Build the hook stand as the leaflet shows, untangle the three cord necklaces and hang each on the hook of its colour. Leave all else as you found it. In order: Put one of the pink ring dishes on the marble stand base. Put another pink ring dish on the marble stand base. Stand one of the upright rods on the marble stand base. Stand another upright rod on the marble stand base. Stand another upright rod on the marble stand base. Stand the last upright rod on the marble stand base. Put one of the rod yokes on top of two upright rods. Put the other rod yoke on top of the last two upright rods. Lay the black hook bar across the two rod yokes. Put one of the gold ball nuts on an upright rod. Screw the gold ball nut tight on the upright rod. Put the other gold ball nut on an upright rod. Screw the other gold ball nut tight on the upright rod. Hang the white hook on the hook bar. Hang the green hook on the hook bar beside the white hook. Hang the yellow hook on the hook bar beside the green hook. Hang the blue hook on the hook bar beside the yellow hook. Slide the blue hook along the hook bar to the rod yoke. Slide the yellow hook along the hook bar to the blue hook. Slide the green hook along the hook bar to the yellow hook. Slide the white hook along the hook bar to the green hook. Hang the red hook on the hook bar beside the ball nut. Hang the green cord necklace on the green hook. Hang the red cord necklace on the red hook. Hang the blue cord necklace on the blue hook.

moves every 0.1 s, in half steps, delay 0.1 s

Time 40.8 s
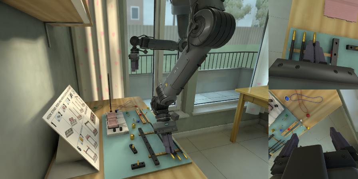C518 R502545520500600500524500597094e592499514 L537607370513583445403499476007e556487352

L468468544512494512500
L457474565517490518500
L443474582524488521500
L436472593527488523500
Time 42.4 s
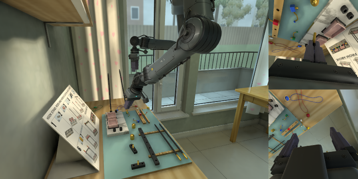C518 R502544520500600500524500597094e592499514 L483589447455583533425485436007e549495368

L435510591545496518500
L445512581540496514500
L456516563529498511500
L470520543518498508500
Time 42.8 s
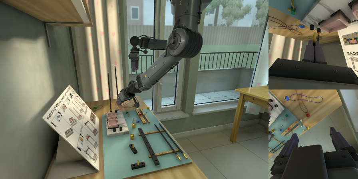C518 R502544520500600500524500597094e592499514 L469591468444560556428498430007e543499384

L482526524511500503500
L489530513
L493520504500500500500
hold
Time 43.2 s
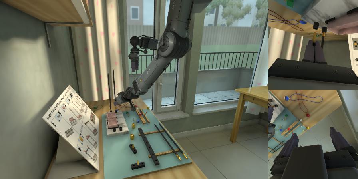C518 R502544520500600500524500597094e592499514 L465597472443556559428500430007e538499393

hold
L502500499
hold
L500506500
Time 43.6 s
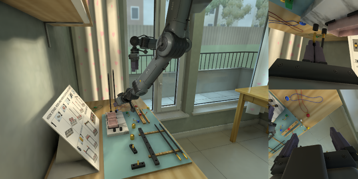C518 R502545520500600500524500597094e592499514 L466597472443557559428500430007e538499393

L500510500
L501510502
L502512499
L502512499
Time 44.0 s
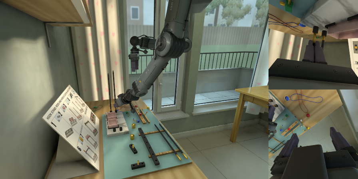C518 R502544519500600500524500597094e592499514 L466599472443557559428500430007e537499395

L499516498
L498514501
L498510501
L500510500
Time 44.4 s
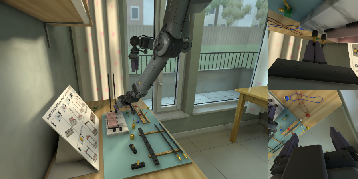C518 R502545520500600500524500597094e592499514 L466602472443557559428500430007e535499399

L500510500
L502512499
L500514500
hold
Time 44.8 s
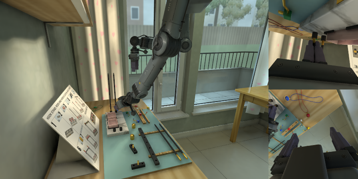C518 R502545519500600500524500597094e592499514 L466602472442555560428500430007e535498401

L501514497
hold
hold
L500508500
L498504501496500498513
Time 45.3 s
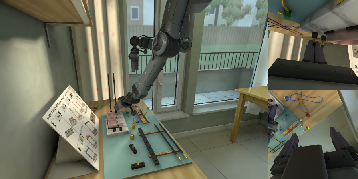C518 R502545520500600500524500597094e592499514 L466602472442555560428500430007e535499401

L498502501
hold
hold
hold
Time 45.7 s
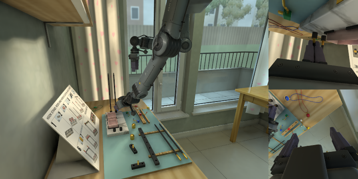C518 R502544520500600500524500597094e592499514 L466602472442556559428500430020e535499400

hold
hold
hold
L520488479
L539478459497500499503
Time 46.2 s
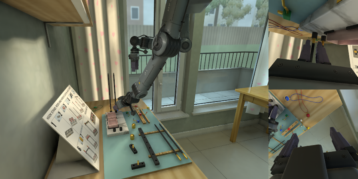C518 R502544520500600500524500597094e592499514 L467601471442556559428500430020e537499397

L554480441490500499500
L551478440483500498500
L556482433472500496500e546486413
L563486422462502494500
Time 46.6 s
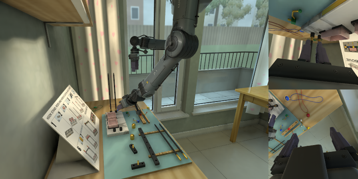C518 R502544520500600500524500597094e592499514 L479597457444566551428492431023e549498377

L570486413456502491500
L576488407452502489500
L578492404451504484500
L580496403451504480500
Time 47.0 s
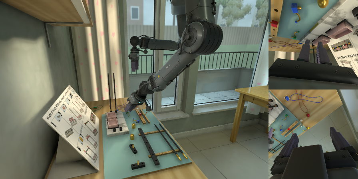C518 R502544520500600500524500597094e592499514 L495594437452584525425475439023e558493362

L580500403449506476500
L581504404449506472500
L579506405451506468500
L576508405453508467500
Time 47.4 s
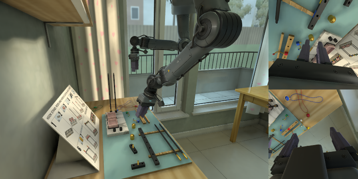C518 R502544520500600500524500597094e592499514 L511594418468595497418471451023e561489355

L579514401455508466500
L578518399458508464500
L575522398463510464500
L570526397466510466500
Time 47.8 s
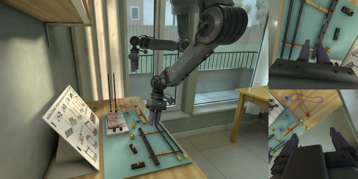C518 R502544520500600500524500597094e592499514 L528597396491594468408480465023e562487352

L564530400470508469500
L561530409475508468500
L547522429481506476500
L532514451488504484500
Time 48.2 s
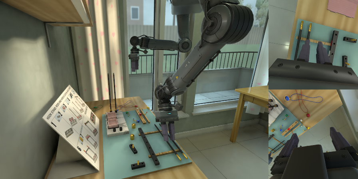C518 R502544520500600500524500597094e592499514 L542603375510585449403496475023e565487353

L516508477
L504504495498500497500
L498500501
hold
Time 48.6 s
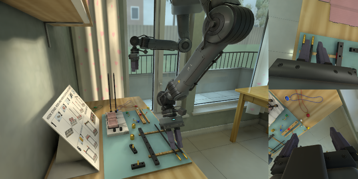C518 R502544520500600500524500597094e592499514 L545604371514582445403500476023e565487354

L499502498
L500520500
L500536504
L501538506
